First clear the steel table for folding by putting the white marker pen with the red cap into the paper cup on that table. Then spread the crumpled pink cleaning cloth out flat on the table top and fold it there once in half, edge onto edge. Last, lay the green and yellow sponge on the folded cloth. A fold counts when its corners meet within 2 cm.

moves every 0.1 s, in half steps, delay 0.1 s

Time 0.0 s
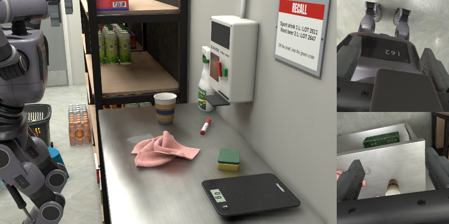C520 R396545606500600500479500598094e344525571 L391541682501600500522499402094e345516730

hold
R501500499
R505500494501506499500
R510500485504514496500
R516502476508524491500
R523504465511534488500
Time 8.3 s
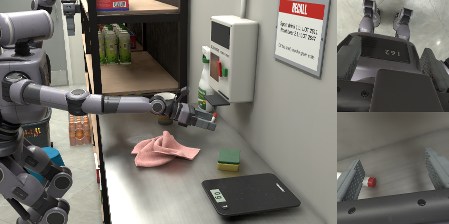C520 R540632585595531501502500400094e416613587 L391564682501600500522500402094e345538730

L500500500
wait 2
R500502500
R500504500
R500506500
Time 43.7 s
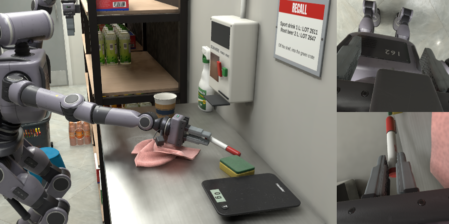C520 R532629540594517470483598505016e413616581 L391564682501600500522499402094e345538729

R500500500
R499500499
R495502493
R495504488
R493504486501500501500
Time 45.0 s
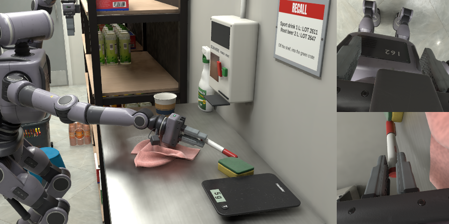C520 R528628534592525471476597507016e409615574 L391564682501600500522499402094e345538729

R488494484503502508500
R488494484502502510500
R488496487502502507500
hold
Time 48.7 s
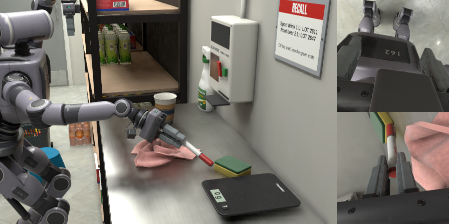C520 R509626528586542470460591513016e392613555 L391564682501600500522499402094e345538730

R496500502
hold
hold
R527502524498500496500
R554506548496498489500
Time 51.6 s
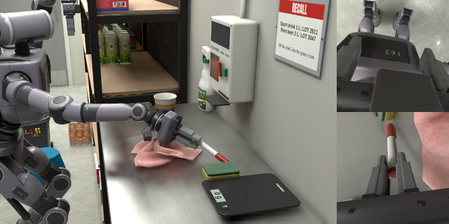C520 R523628530587534464468594513016e406614569 L391564682501600500522500402094e345538730

R496500499
R468498488502496504500e463496454
R440494477503492508500
R433492473505492510500
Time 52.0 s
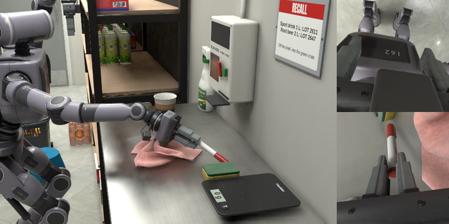C520 R520628529587536465467593513016e402613565 L391564682500600500522499402094e345538730

R446494476505492510500
R469496478503494505500
R487498481
R496500489
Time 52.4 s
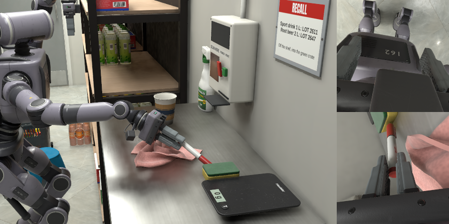C520 R509627524586541471461591514016e391612554 L391564682501600500522499402094e345538730

R496500496
R483498498500500503500
R468498493500500506500
R461496490502500504500
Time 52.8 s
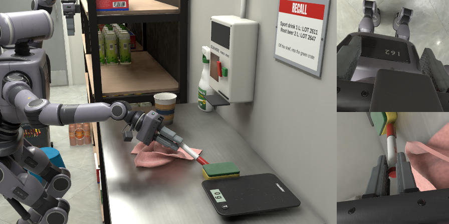C520 R507627522586542471460591514016e389612553 L391564682501600500522499402094e345538730

R462494485503500505500
R465494480502500507500
R469494481502500507500
R473496495503500505500
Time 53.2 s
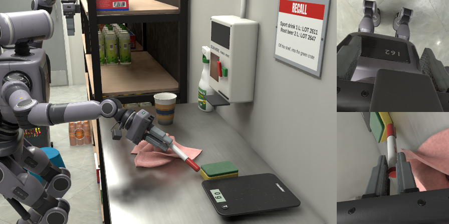C520 R498626519584546471456589515016e382611548 L391564682501600500522499402094e345538730

R478496510502500504500
R488498508
hold
R500502500
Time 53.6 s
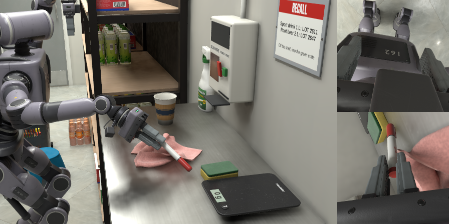C520 R494625519582549472453587516016e378610546 L391564682501600500522499402094e345538730

hold
R506498505
R530498529500504497500
R558498552498508493500
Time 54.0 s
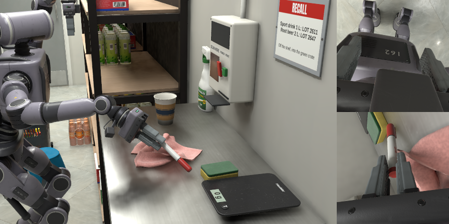C520 R494625520582549472453587516016e379610546 L391564682501600500522500402094e345538730

R579504556495510488500
R587512547492512485500
R589516536492512482500
R586516523492510482500
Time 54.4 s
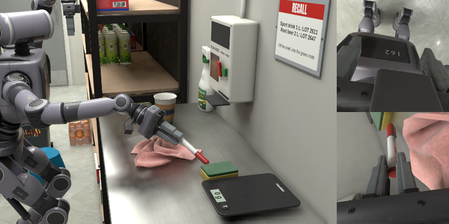C520 R513626531584540463463592516016e397614560 L391564681501600500522500402094e345538730

R568514507493506483500
R549514493492502485500
R524512481492500488500
R506506476495500493500
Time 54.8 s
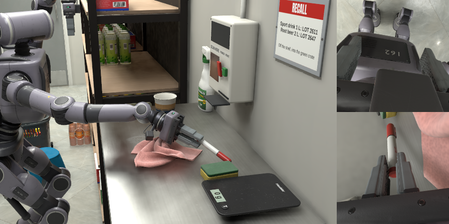C520 R526629533586529459474596513016e408615572 L391564682501600500522500402094e345538730

R495500482500506500500
R491494495503512505500
R483486504506518511500
R473484506509522514500
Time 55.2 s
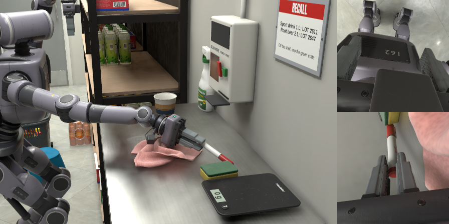C520 R525629530583530453474595515016e409614574 L391564682501600500522499402094e345538730

R468484509509524514500
R467488511508526512500e494484492
R462490507506526508500
R457494500504524504500
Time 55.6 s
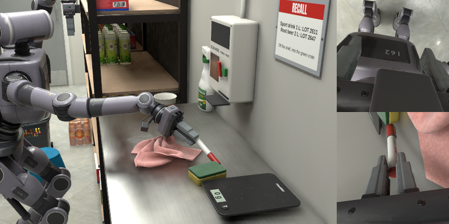C520 R518626532570541441469591526016e407611571 L391564682501600500522499402094e345538730

R458496493503522503500
R462498485503522503500
R465498480501520501500
R464500474500516500500
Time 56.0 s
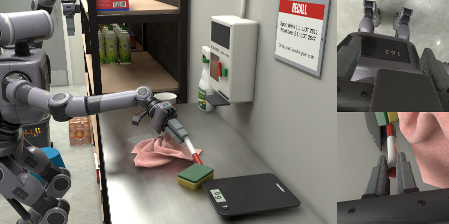C520 R509625530559543432472590533016e405611568 L391564682501600500522499402094e345538730

R478502483
hold
hold
R500500500
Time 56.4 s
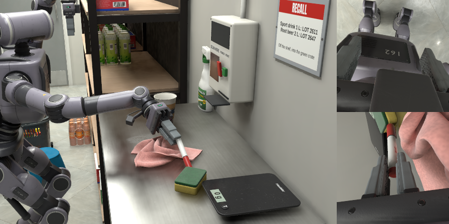C520 R505625527555543429474590535016e403612566 L391564682501600500522499402094e345538730

hold
R503500500500498500500
R523506499499486501500
R543510493497476500500
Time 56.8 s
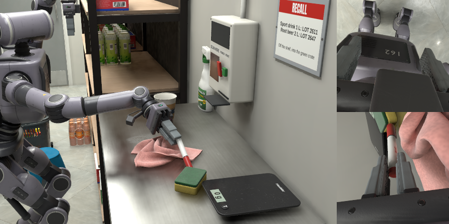C520 R506625527556543430473590534016e403612566 L391564682501600500522499402094e345538730

R548510479496474496500
R542508462494474495500
R521506452496480496500
R503502452497486495500
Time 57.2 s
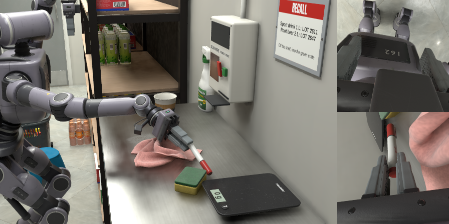C520 R515628521569540440469592526016e407612570 L391564682501600500522499402094e345538730

R492498466500498497500
R486498485501510501500
R480494504502520504500
R471492506503528505500
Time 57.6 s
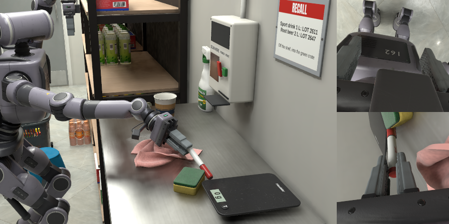C520 R513627515569539439470592526016e407611570 L391564682501600500522499402094e345538730

R465492506504528504500
R464494508504524504500
R468498503503516503500
R479500497
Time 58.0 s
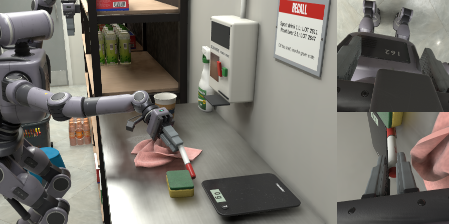C520 R506626517555544428473590535016e405611568 L391564682501600500522500402094e345538730

R500500479500498500500
R517502456501494501500
R514502445500490500500
R499500443499488499500
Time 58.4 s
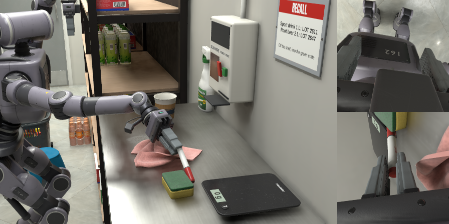C520 R506626509556544430472590534016e407609570 L391564682501600500522499402094e345538730

R495500461499492499500
hold
hold
hold
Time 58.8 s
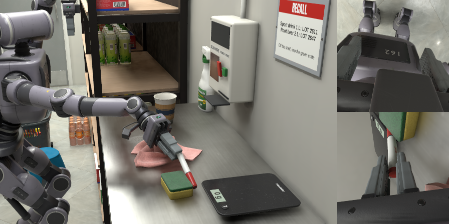C520 R505626504559543432471590533016e407608571 L391564682501600500522499402094e345538730

R491500498500502500500
R480502498499506499500e469506459 Le501500501
R469502499499508499500
R462502501500508497500
